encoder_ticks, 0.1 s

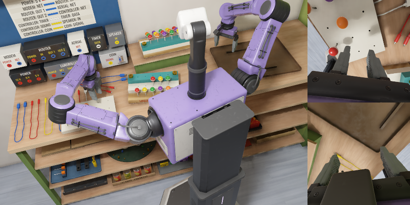R joints 170 34 -13 106 -15 -70 81, 441 -439 171, 0 1 -100, -90 -44 0, 94. L joints 123 54 53 98 80 93 50, 524 293 124, 1 -1 -100, 68 -74 1, 38. Torso joints 706. Base. Camera -591 426 1159, 64 -25 -73, -46 -89 -9
3977,2431,1899,3250,1875,1254,2971,94,3447,2661,2651,3159,2959,3110,2622,38,706,0,0,2048

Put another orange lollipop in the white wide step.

3977,2432,1899,3250,1875,1254,2971,94,3456,2712,2613,3115,2940,3116,2527,38,706,0,0,2048
